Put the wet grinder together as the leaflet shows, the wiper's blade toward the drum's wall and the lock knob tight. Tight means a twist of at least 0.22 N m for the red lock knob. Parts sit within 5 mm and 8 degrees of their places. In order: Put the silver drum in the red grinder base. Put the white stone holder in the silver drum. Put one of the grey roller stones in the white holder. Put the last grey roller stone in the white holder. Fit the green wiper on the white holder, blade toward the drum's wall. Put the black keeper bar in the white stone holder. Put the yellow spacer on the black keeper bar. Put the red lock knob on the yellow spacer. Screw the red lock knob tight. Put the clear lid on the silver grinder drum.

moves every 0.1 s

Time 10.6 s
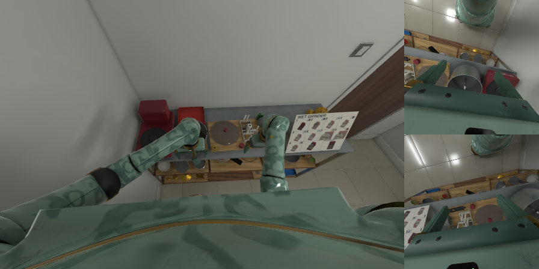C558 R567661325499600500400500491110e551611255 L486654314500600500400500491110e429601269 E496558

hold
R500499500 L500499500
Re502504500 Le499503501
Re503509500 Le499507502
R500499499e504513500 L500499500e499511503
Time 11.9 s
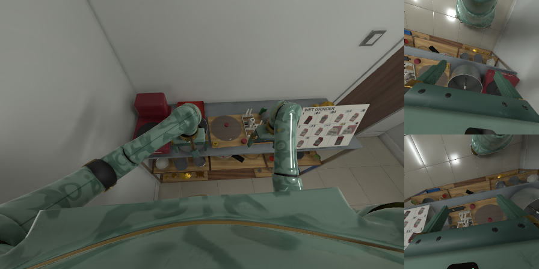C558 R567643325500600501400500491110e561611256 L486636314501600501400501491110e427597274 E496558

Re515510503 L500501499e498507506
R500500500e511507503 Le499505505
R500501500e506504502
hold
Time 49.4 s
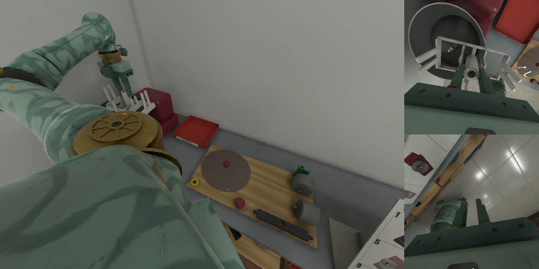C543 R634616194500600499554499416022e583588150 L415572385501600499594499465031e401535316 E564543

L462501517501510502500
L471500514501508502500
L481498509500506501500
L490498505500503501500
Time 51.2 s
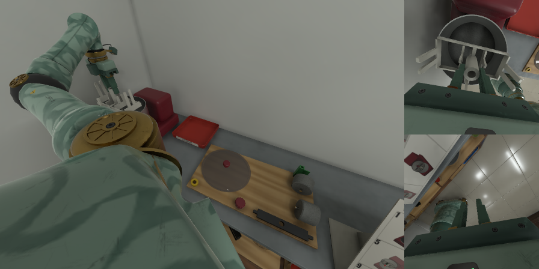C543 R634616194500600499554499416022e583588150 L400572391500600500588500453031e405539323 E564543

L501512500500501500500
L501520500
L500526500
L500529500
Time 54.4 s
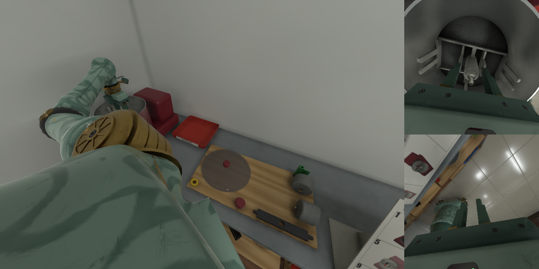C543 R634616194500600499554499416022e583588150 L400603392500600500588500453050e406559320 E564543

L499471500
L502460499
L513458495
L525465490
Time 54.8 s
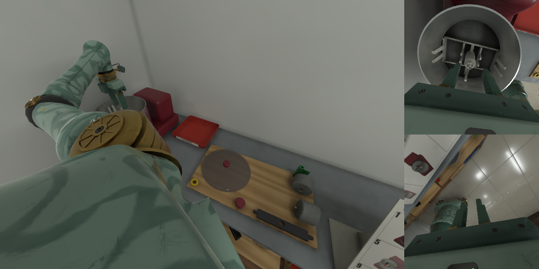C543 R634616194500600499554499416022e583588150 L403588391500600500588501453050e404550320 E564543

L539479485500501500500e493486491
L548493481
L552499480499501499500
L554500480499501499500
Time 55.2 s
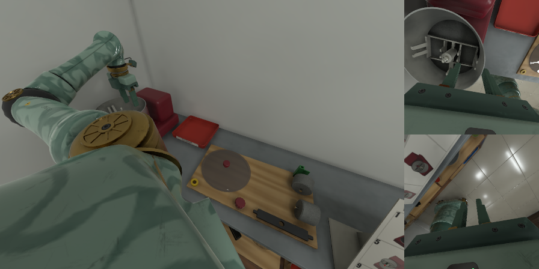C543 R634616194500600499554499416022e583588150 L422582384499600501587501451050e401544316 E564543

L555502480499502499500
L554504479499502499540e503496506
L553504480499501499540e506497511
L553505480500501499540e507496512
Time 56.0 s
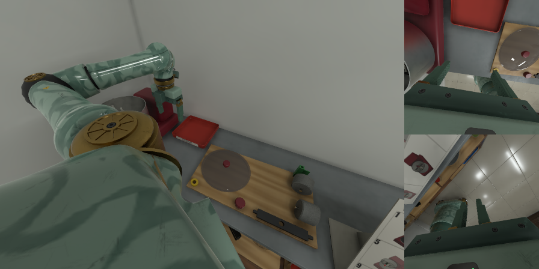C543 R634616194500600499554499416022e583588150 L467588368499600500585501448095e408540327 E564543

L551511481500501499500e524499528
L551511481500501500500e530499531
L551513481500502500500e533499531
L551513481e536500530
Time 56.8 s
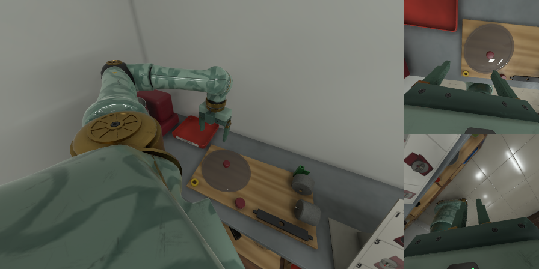C543 R634616194500600499554499416022e583588150 L512600352498600500583501445095e440541353 E564543

L552513482500501499500
L551512480500501499500
L550512481500502499500
L551513482
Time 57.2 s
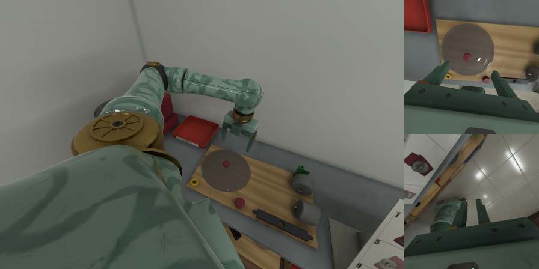C543 R634616194500600499554499416022e583588150 L534605344498600500582501443095e464544359 E564543

L551513483500501499500
L551513482500501499500e555505495
L553513481
L554512481501502499500
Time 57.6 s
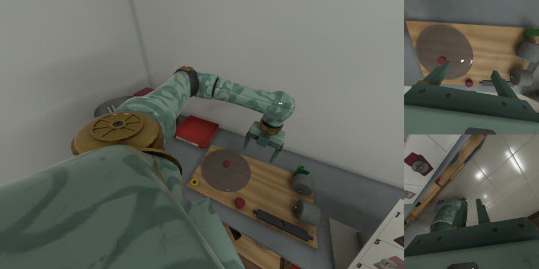C543 R634616194500600499554499416022e583588150 L556611336498600499581501442095e488547357 E564543

L553513481
L551513482
L550513482500501499500
L550512482500502498500
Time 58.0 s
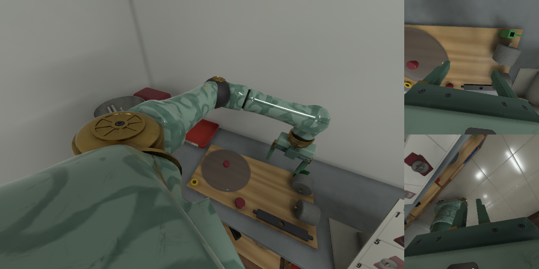C543 R634616194500600499554499416022e583588150 L579617328498600499580501440095e511551347 E564543

L549512482501502498500
L546511483
L536512486501501499500
L526513490
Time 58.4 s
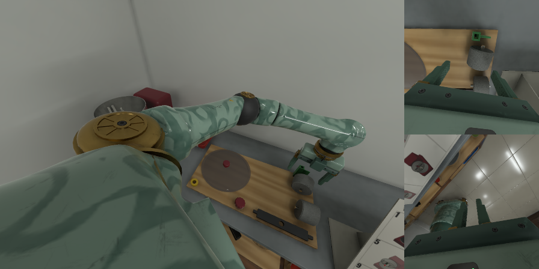C543 R634616194500600499554499416022e583588150 L598623321498600499579501438095e528556332 E564543

L514511496
L506508500
L502504502
hold
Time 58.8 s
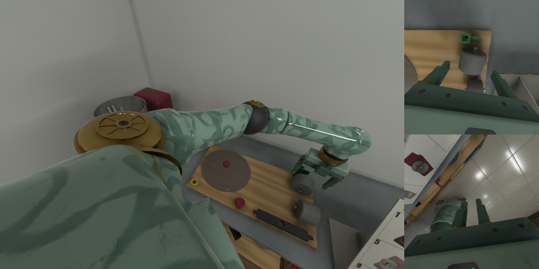C543 R634616194500600499554499416022e583588150 L602627320499600500579501438095e531558327 E564543

hold
hold
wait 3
L501504500
L502510500500501500500
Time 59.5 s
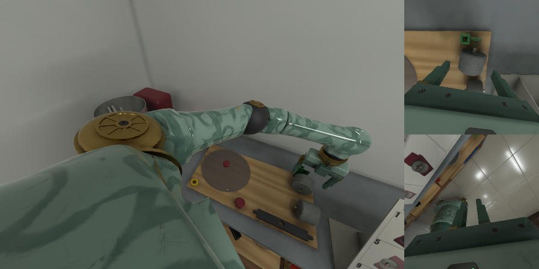C543 R634616194500600499554499416022e583588150 L602627320499600500579501438095e532559327 E564543

L502517500
L501521500
L499521499
L499517500
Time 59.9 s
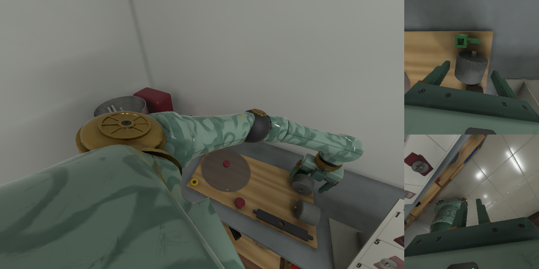C543 R634616194500600499554499416022e583588150 L603636320499600500578501438095e533563323 E564543

L500512500
L500508500
L499504500
hold
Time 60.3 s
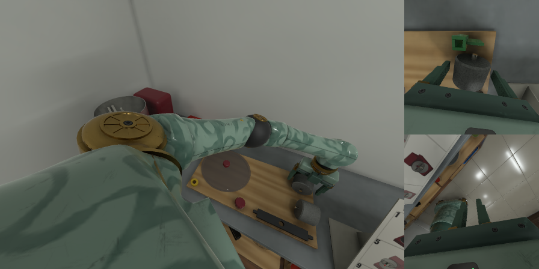C543 R634616194500600499554499416022e583588150 L603640320499600500578501438095e533565321 E564543

hold
L500499500500500500460
L500499500500500500460
L500499500500500500460
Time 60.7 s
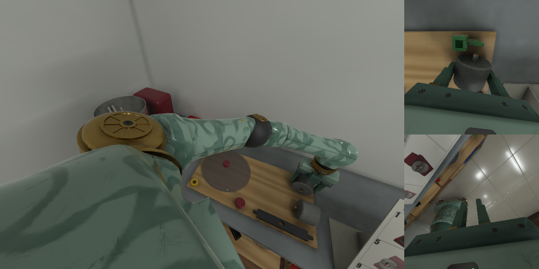C543 R634616194500600499554499416022e583588150 L603640320499600500578501438071e533565321 E564543

L500500499500500500490
L500500499500500500490
L500500500500500500490
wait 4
L499493500
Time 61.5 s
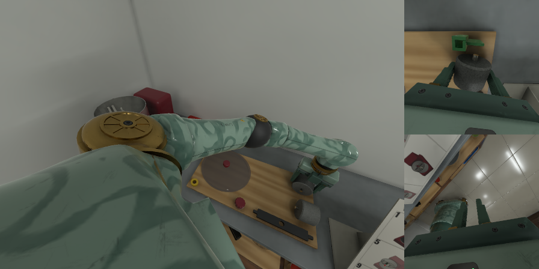C543 R634616194500600499554499416022e583588150 L603640320499600500578501438071e533565321 E564543

L499484500
L500469501e497481513
L498455501
L489450504500497500500
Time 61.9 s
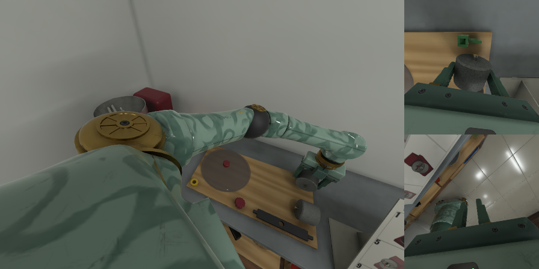C543 R634616194500600499554499416022e583588150 L602629320499600501578501438071e532559327 E564543

L478453508499494500500
L464465514499491500500
L455475517500488500500
L450481518500486501500
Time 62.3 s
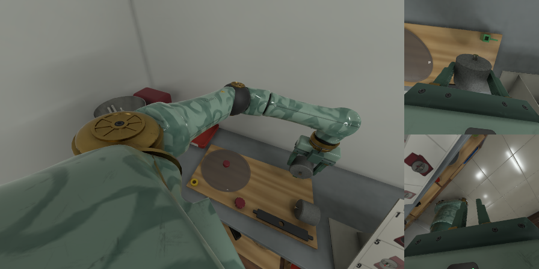C543 R634616194500600499554499416022e583588150 L588614325500600501586500448071e518550342 E564543

L450483519499486501500
L449484519499486501500e453485527
L449484518500486501500e452485523
L448484518500487501500e450487519
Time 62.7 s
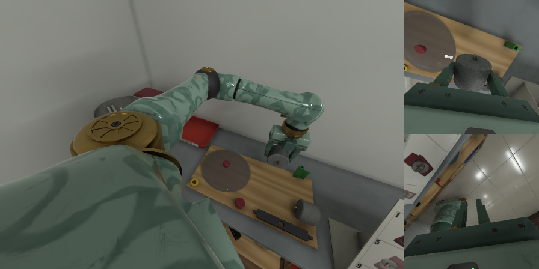C543 R634616194500600499554499416022e583588150 L567608333500600500594500467071e498545354 E564543

L449484519500487501500e449489515
L450483519500486500500e447490511
L450484519500486500500e447492507
L449484518499486501500
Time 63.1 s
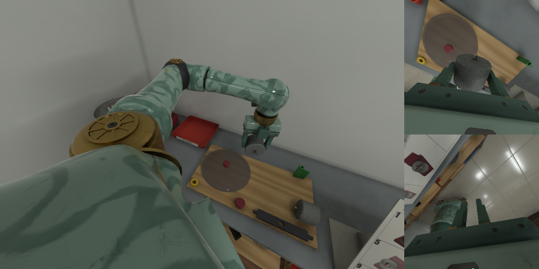C543 R634616194500600499554499416022e583588150 L548603340500600500599500484071e475541359 E564543

L448484518499486501500
L448484518500486501500
L449486517500487501500
L450486517500487500500
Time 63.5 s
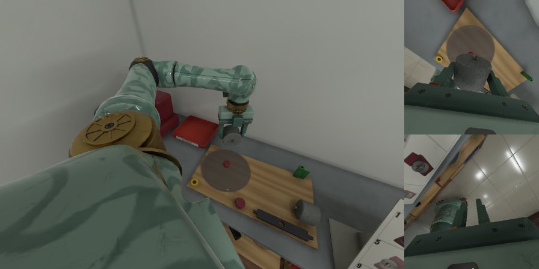C543 R634616194500600499554499416022e583588150 L523596348500600499600500507071e451540356 E564543

L449485517500486500500
L449484518500486501500
L450484518500486501500
L450485518500486500500
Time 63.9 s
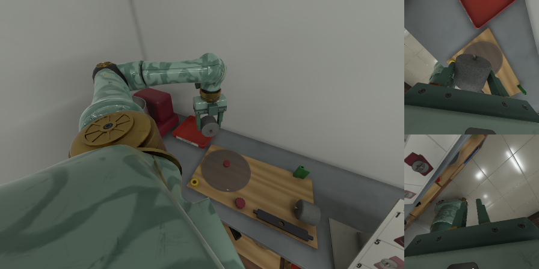C543 R634616194500600499554499416022e583588150 L502590356500600499596500527071e430541347 E564543

L449486518500486500500e461506472
L449485517500487501500e465507472
L448485517500487501500
L448486517500486501500
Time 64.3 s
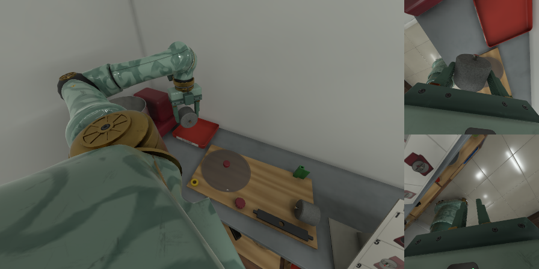C543 R634616194500600499554499416022e583588150 L480585363500600499589500545071e414544335 E564543

L447486517500486500500
L447486517501486500500
L446488517501486501500e483501476
L446492517500486501500
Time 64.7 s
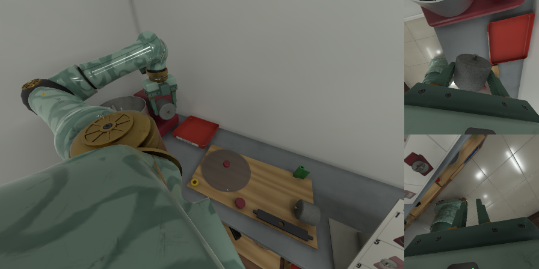C543 R634616194500600499554499416022e583588150 L457581370500600499578500563071e405543323 E564543

L446495518500486500500
L446497518500486500500
L446499517500486501500e494507488
L449500515501487501500e496509491
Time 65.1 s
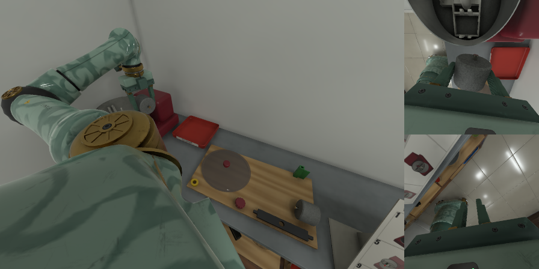C543 R634616194500600499554499416022e583588150 L434580378501600499563501578071e401545316 E564543

L454500514501488501500
L461499512500490501500
L469499509500492500500
L479499506501494500500
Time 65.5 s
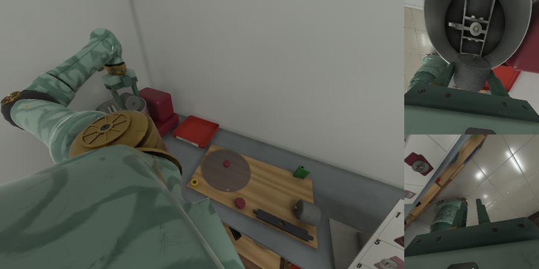C543 R634616194500600499554499416022e583588150 L418581383501600499551501586071e401546315 E564543

L487498503
L493497501500499501500
hold
hold
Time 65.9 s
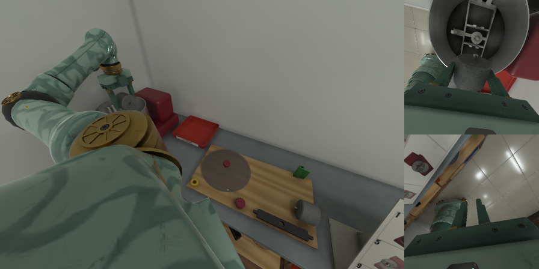C543 R634616194500600499554499416022e583588150 L414581384500600499548501587071e401546316 E564543

hold
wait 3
L500504500
L500512500
L500520500e502519499
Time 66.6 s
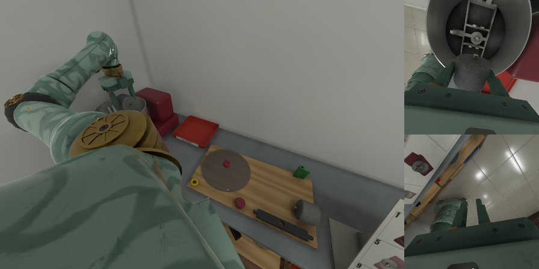C543 R634616194500600499554499416022e583588150 L414584384500600499548501587071e401548315 E564543

L500526500
L500528500
L500528500
L500527500e506524499
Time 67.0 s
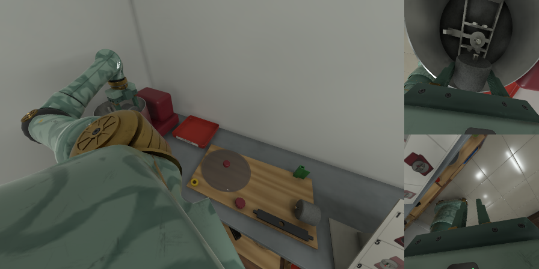C543 R634616194500600499554499416022e583588150 L414597384500600499549501587071e403558315 E564543

L500526500e507525498
L501525500e505519496
L501522499
L500516498
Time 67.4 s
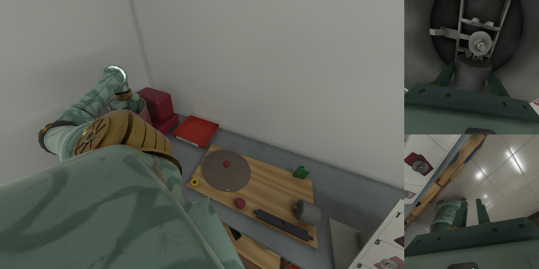C543 R634616194500600499554499416022e583588150 L414609384500600499548501588071e405567314 E564543

L500510499
L500507500
L500505500
hold
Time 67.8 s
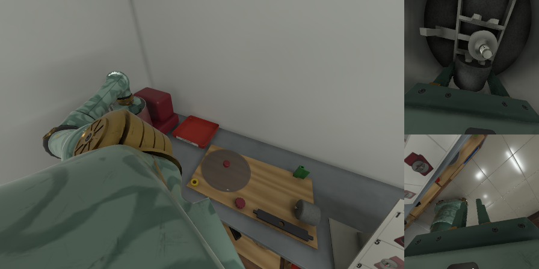C543 R634616194500600499554499416022e583588150 L414613384500600499549501587071e406570314 E564543

hold
hold
L500498500
hold
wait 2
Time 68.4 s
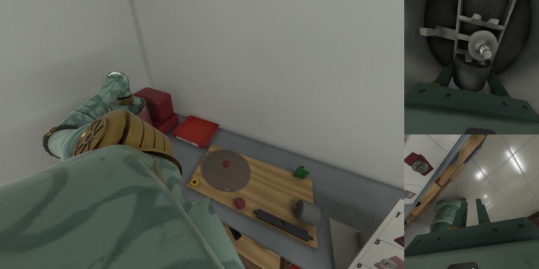C543 R634616194500600499554499416022e583588150 L414613384500600499548501587071e406570314 E564543

L500500500500500500514
L500500500500500500513
hold
hold
L499498499
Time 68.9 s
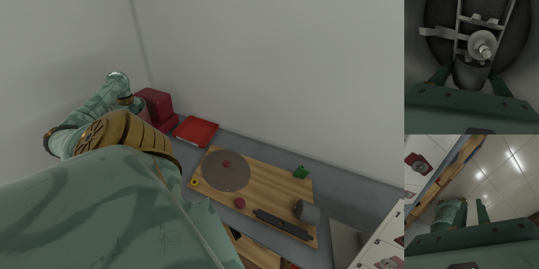C543 R634616194500600499554499416022e583588150 L414613385500600499548501587084e406570314 E564543

L500493498
L499484498
L498469499
L498457500e493473505
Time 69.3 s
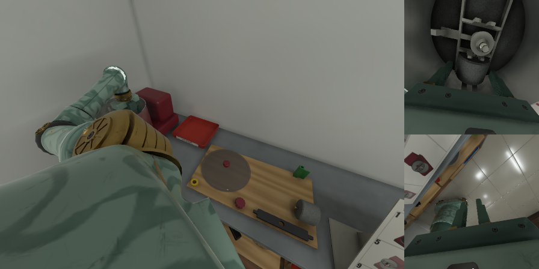C543 R634616194500600499554499416022e583588150 L413606384500600499548501588084e404564314 E564543

L500450500e494469506
L506451498
L519460491500500500500
L533473483
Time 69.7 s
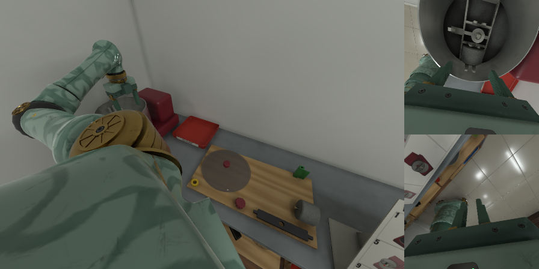C543 R634617194500600499554499416022e583588150 L417587383500600500548500587084e401551315 E564543

L543487478
L547498476e497492495
L549504475499499499500e500496500
L551505477499499499511e502495505
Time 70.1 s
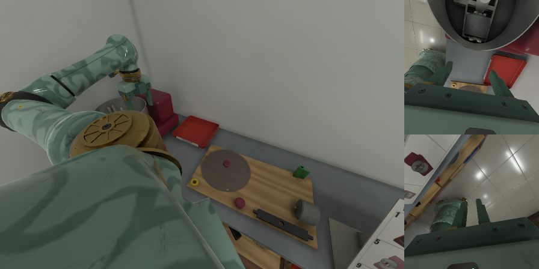C543 R634616194500600499554499416022e583588150 L437583373499600500548500588084e400545313 E564543

L553507479e506493513
L553509481e509496518
L552512482500499499500e512499522
L551514482e516499525
